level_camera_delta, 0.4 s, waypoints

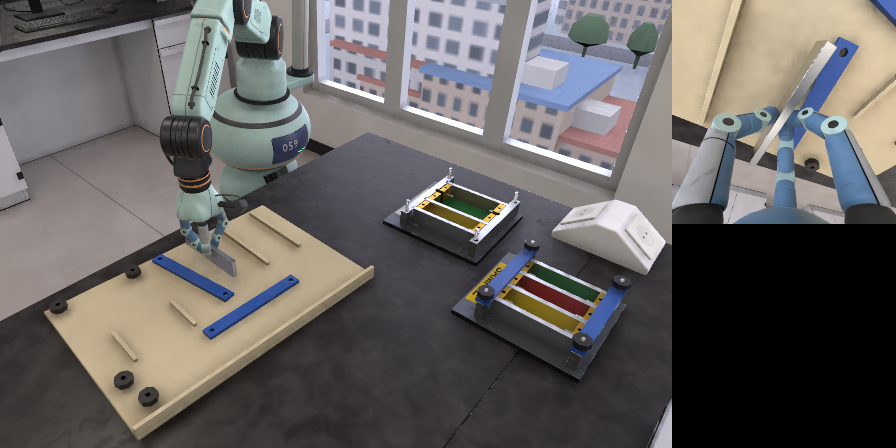R -268 664 852, 0 100 0, -69 0 -72, 4, tips 0 -15 146, 7 5 144, -4 5 145. Base. Camera 733, 0 58 82, 100 0 0

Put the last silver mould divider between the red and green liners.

R512458504500500500511t500523487i479487483m523483479 B500500500
